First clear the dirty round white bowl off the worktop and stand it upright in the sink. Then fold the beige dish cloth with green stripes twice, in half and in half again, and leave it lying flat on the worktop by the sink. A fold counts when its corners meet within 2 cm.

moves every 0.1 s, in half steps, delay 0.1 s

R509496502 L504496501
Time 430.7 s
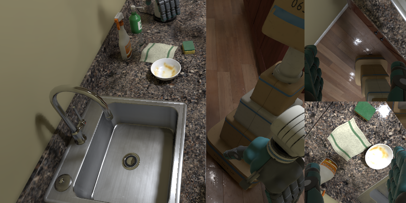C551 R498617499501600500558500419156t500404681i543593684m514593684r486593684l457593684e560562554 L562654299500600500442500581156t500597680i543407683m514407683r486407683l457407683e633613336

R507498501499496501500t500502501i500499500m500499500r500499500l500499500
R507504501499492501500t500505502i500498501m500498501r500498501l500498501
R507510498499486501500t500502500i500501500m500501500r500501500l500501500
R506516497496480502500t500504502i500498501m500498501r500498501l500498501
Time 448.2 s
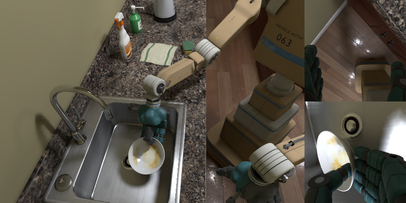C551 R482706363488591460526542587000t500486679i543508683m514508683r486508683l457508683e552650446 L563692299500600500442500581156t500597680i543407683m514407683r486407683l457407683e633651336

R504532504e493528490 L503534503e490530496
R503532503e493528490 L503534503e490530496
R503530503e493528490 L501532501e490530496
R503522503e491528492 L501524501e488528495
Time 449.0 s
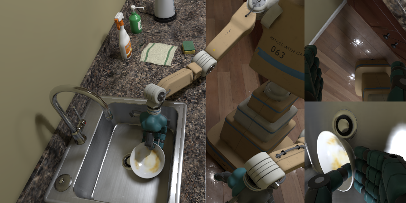C551 R481717363488591460525542587000t500486679i543508683m514508683r486508683l457508683e552666446 L563703299500600500442500581156t500597680i543407683m514407683r486407683l457407683e632666335

hold
hold
hold
R503500503
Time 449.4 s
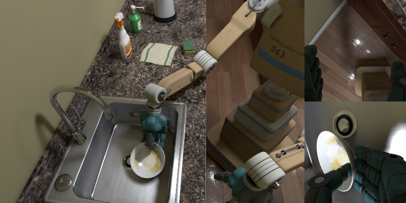C551 R482717364488591460525542587000t500486679i543508683m514508683r486508683l457508683e552666446 L563703299500600500442500581156t500597680i543407683m514407683r486407683l457407683e632666335

R504504504
R504504504497500500500
R504504504 L503498503
R503504506
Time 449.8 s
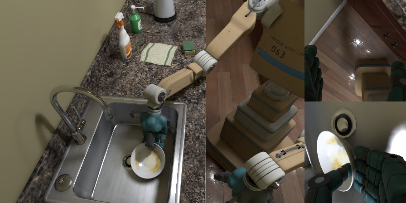C551 R482719364488591460526542587000t500486679i543508683m514508683r486508683l457508683e552666447 L563703299500600500442500581156t500597680i543407683m514407683r486407683l457407683e632666335

R505506507
R503506506
R503506503
R503504503
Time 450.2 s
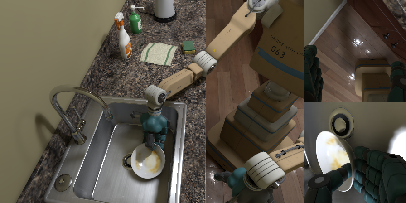C551 R482721364488591459526542587000t500486679i543508683m514508683r486508683l457508683e552667447 L563703299500600500442500581156t500597680i543407683m514407683r486407683l457407683e632666335

R503504506
R503504506
R503504506
R504506504
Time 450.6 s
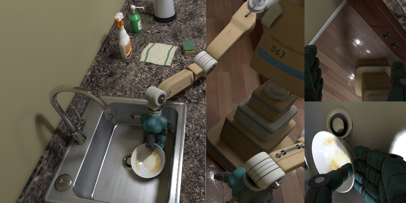C551 R482723365488590459525543587000t500486679i543508683m514508683r486508683l457508683e553668447 L563703299500600500442500581156t500597680i543407683m514407683r486407683l457407683e632666335

R506508503
R506508503
R504508504
R504506504
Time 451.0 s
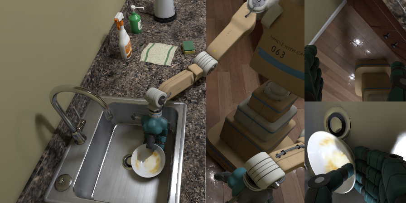C551 R482726365488590459525543587000t500487679i543508683m514508683r486508683l457508683e553668447 L563703299500600500442500581156t500597680i543407683m514407683r486407683l457407683e632666335

R504506504
R504506504
R504504504
R503502503
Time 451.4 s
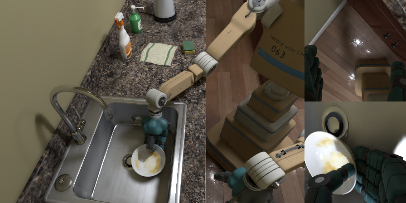C551 R482727365488590459525543587000t500487679i543508683m514508683r486508683l457508683e553669448 L563703299500600500442500581156t500597680i543407683m514407683r486407683l457407683e632666335

R503502503
R503494503
hold
hold
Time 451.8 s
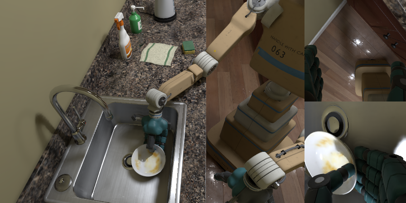C551 R482728365488590459525543587000t500487679i543508683m514508683r486508683l457508683e553669448 L563703299500600500442500581156t500597680i543407683m514407683r486407683l457407683e632666335

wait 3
Rt500512495i500495498m500494498r500495498l500495498
Rt500503498i500499499m500498499r500498499l500499499
Rt500499500i500501500m500501500r500501500l500501500
R503498503t500499500i500502500m500502500r500502500l500502500
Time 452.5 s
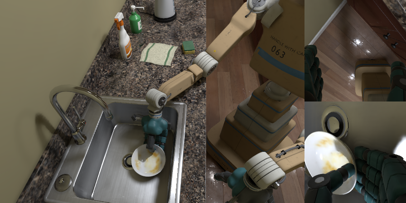C551 R482727365488590459525543587000t500486679i543508683m514508683r486508683l457508683e553669448 L563703299500600500442500581156t500597680i543407683m514407683r486407683l457407683e632666335

Rt500499500i500502500m500502500r500502500l500502500
Rt500498500i500503500m500503500r500503500l500503500
Rt500493500i500508500m500508500r500508500l500508500
Rt500491500i500508500m500508500r500508500l500508500 L503496503
Rt500491501
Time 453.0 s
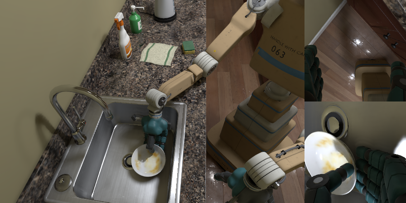C551 R482728365488590459525543587004t500483679i543513683m514513683r486513683l457513683e553669448 L563703299500600500442500581156t500597680i543407683m514407683r486407683l457407683e632666335

R504494501500500500500t500496501
Rt500496501i500505501m500505501r500505501l500505501
Rt500492501i500510501m500510501r500510501l500510501
Rt500487500i500514500m500514500r500514500l500514500
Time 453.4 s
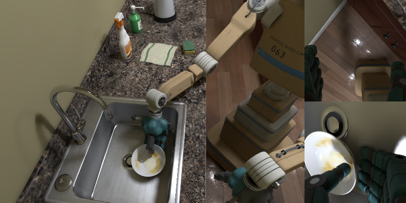C551 R482728365488590459526543587017t500476680i543519683m514519683r486519683l457519683e553669448 L563703299500600500442500581156t500597680i543407683m514407683r486407683l457407683e632666335

hold
Rt500492500i500507500m500507500r500507500l500507500
hold
hold
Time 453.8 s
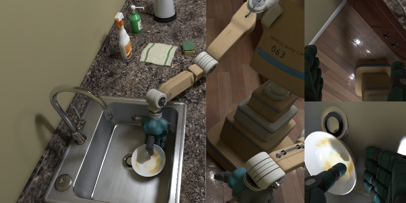C551 R482728365488591459526543587041t500465680i543532683m514532683r486532683l457532683e553669447 L563703299500600500442500581156t500597680i543407683m514407683r486407683l457407683e632666335

hold
hold
hold
R503496506
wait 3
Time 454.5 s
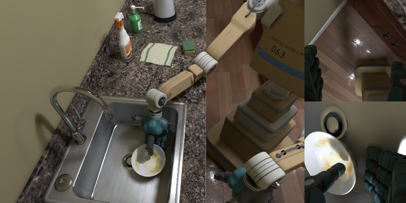C551 R482728365488590459526543587043t500464680i543533684m514533684r486533684l457533684e553669448 L563703299500600500442500581156t500597680i543407683m514407683r486407683l457407683e632666335

R503494503
R503488503e494476489 L501490501e492482500
R503476503e494464489 L501478501e492470500
R503464503e494450489 L503464503e492458500
R503456503e495440487 L503456503e493450502
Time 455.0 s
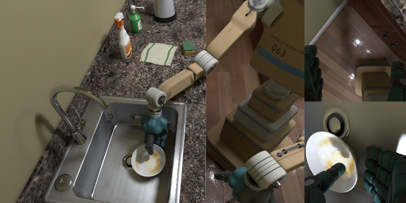C551 R482725365488590459526543587044t500464680i543533684m514533684r486533684l457533684e553667448 L563701299500600500442500581156t500597680i543407683m514407683r486407683l457407683e632664335

R503448503e494436489 L503450503e490444502
R506444503e494436489 L501444501e489440500
R506450503e494436489 L501450501e490442502
R503454503e495436487 L501452501e492444500
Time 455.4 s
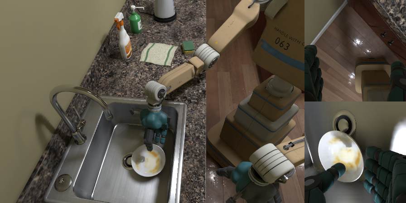C551 R482714365488590459526543587044t500464680i543533684m514533684r486533684l457533684e553658448 L563690299500600500442500581156t500597680i543407683m514407683r486407683l457407683e632654335

R503458503e494438489 L502458504e492448503
R504456504e494438489 L502456504e492448503
R506456503e495438487 L503458503e493446502
R506456503e495436487 L504456501e492446500
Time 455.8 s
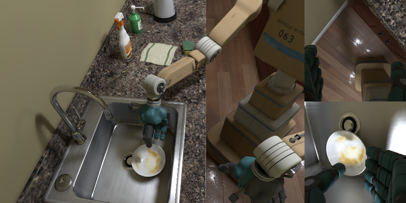C551 R482705365488591459526543587044t500464680i543533684m514533684r486533684l457533684e554648448 L563681299500600500442500581156t500597680i543407683m514407683r486407683l457407683e632645336

R504456504e494436486 L503456503e492446500
R503454503e492436488 L501454501e492446500
R503456503e492438488 L501458501e492446500
R504458504e494438489 L503458503e492448500
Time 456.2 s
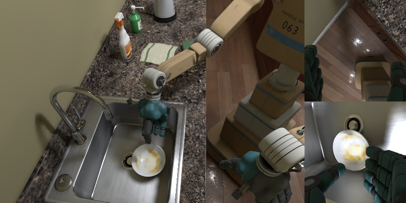C551 R482696365488590459526543587044t500464680i543533684m514533684r486533684l457533684e554638447 L563672299500600500442500581156t500597680i543407683m514407683r486407683l457407683e632635336

R506454503e494438489 L503456503e492446500
R506454503e494436486 L503456503e492446500
R504454504e494436486 L503456503e492444500
R504452504e492434488 L503454503e490444499
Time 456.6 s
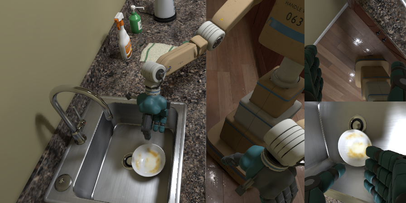C551 R482687365488591459526542587044t500464680i543533684m514533684r486533684l457533684e554626447 L563662299500600500442500581156t500597680i543407683m514407683r486407683l457407683e633624336

R504452504e492434488 L503452503e490444499
R504460504e494434486 L503460503e490446502
R506470503e492438485 L503470503e492452503
R506480503 L503482503
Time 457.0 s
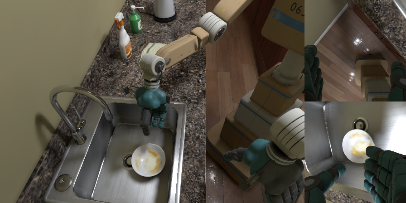C551 R482679365488590459526543587044t500464680i543533684m514533684r486533684l457533684e554616447 L563654299500600500442500581156t500597680i543407683m514407683r486407683l457407683e633615337

hold
hold
hold
hold
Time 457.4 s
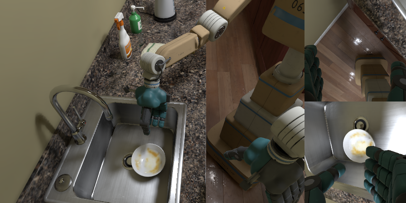C551 R482678365488591459526542587044t500464680i543533684m514533684r486533684l457533684e554616447 L563654299500600500442500581156t500597680i543407683m514407683r486407683l457407683e633614337

hold
R505492518501500499500 L503496503
R507490534
R509486552503500500500
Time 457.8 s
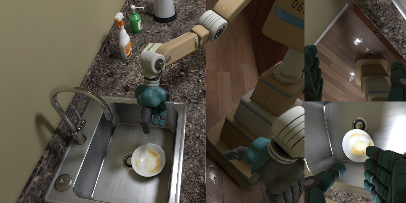C551 R482678367488591460526542587044t500464680i543533684m514533684r486533684l457533684e554617448 L563654299500600500442500581156t500597680i543407683m514407683r486407683l457407683e633614337

R511482565504500498500
R510480577506500497500
R511478589506500497500
R509480590507500498500
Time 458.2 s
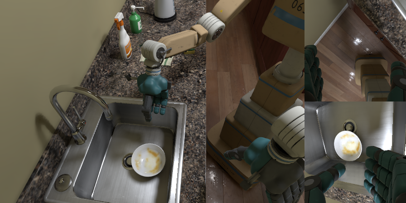C551 R484675382489592463527539588044t500464680i543533684m514533684r486533684l457533684e556625458 L563654299500600500442500581156t500597680i543407683m514407683r486407683l457407683e633614337

R508484592508500497500t500501500i500499500m500499500r500499500l500499500
R508488589507500495500
R509490590507500495500
R512494590508500497500
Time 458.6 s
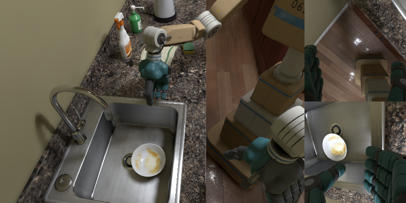C551 R486672402490594468528534590043t500464680i543533684m514533684r486533684l457533684e556630472 L563654299500600500442500581156t500597680i543407683m514407683r486407683l457407683e633614337

R513496589508500497500
R513500589508500497500
R511502592508498497500
R508498592508498497500
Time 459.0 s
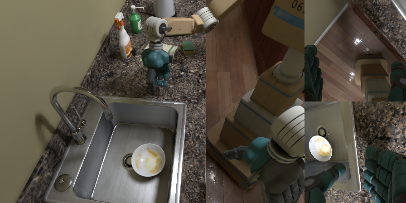C551 R489672421491596473528528592042t500465680i543532684m514532684r486532684l457532684e557633487 L563654299500600500442500581156t500597680i543407683m514407683r486407683l457407683e633614337

R507494593508500497500
R508492589508502497500t500501500i500499500m500499500r500499500l500499500
R508494589508500497500
R509496590508500497500
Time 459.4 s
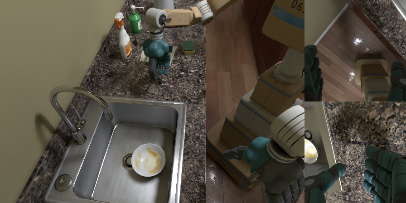C551 R490672441493597479529522593042t500465680i543532684m514532684r486532684l457532684e557631503 L563654299500600500442500581156t500597680i543407683m514407683r486407683l457407683e633614337

R514498591508500497500
R513496589508500497500t500501500i500499500m500499500r500499500l500499500
R512494587508500497500
R513496586508500497500
